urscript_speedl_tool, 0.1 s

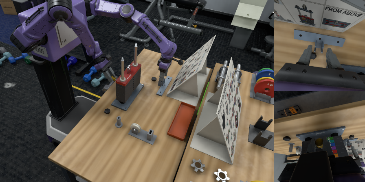R -114 799 938, 51 82 -26, 44 0 90, 24. L 204 815 991, 0 100 -1, -45 -1 -89, 46. Base. Camera 1631, 3 69 72, 100 -5 0

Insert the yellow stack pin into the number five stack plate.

speedl(in_tool([-0.019, -0.001, 0.014, 0.00, 0.00, 0.00]), a=5) # right
rq_move(255) # right
speedl(in_tool([0.000, 0.000, 0.000, 0.00, 0.00, 0.00]), a=5) # left
rq_move(130) # left
set_base([0.000, 0.000, 0.00])
